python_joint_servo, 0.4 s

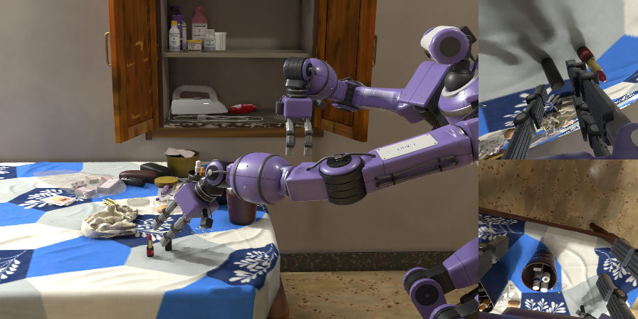R joints 79 85 -17 119 -85 109 -126, 534 -275 817, 0 0 -100, 0 100 0, 128. L joints 109 27 -62 48 53 -45 2, 910 -86 634, 60 -28 -75, 65 71 26, 36. Torso joints 192. Camera 781 1307 1201, -5 -97 -25, -100 5 1
right.servo_j([1.381, 1.484, -0.299, 2.076, -1.480, 1.905, -2.205])
right.gripper.move(0.128)
left.servo_j([1.902, 0.479, -1.089, 0.831, 0.925, -0.781, 0.034])
left.gripper.move(0.036)
torso.move(0.192)

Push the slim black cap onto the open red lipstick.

left.servo_j([1.902, 0.479, -1.089, 0.831, 0.925, -0.781, 0.035])
left.gripper.move(0.000)
